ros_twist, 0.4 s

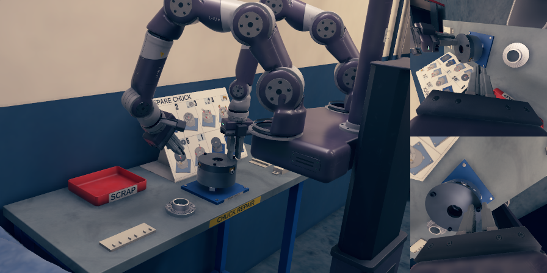R 354 -36 124, 0 0 -100, -45 -89 0, 17. L 374 208 191, 2 -71 -71, -2 71 -71, 4. Base. Camera -486 1050 616, 64 -71 -30, -73 -68 7

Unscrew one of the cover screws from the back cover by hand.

right_twist: {linear: {x: 0.000, y: 0.000, z: 0.001}, angular: {x: 0.00, y: 0.00, z: -2.10}}
right_gripper: {position: 0.017}
left_twist: {linear: {x: 0.000, y: 0.000, z: 0.000}, angular: {x: 0.00, y: 0.00, z: 0.00}}
left_gripper: {position: 0.000}
cmd_vel: {linear: {x: 0.000, y: 0.000}, angular: {z: 0.000}}
